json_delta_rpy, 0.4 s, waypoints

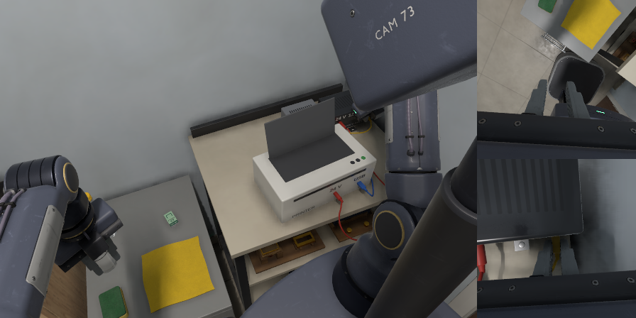R 466 -582 49, 25 -37 -89, -24 -92 31, 11. L 332 298 268, -2 1 -100, 26 -97 -1, 27. Base. Camera -61 205 825, 60 -32 -74, -54 -83 -9

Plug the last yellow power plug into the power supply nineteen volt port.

{"right": {"position": {"x": 0.4, "y": 1.5, "z": 1.3}, "rotation": {"roll": 0.1, "pitch": 0.1, "yaw": 0.0}, "grip": 0.24}, "left": {"position": {"x": 0.3, "y": 0.2, "z": -0.2}}, "base": {"forward": 0.1, "left": -0.1, "turn_left": 0.0}}
